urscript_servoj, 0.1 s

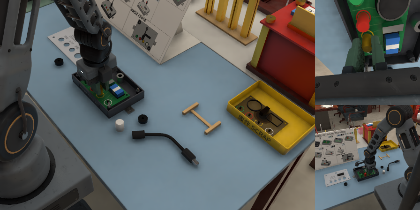R joints -26 26 130 0 24 -65, 366 147 53, 0 0 -100, 100 1 0, 16. Torso joints 505. Base. Camera 10 -482 787, 45 48 -75, 76 -65 4
servoj([-0.4489, 0.4536, 2.2725, -0.0011, 0.4122, -1.1344])
rq_move(211)
set_torso([0.505])
set_base([0.000, 0.000, 0.0000])

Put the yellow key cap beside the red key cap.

servoj([-0.4469, 0.4779, 2.2718, -0.0005, 0.3888, -1.1370])
rq_move(255)
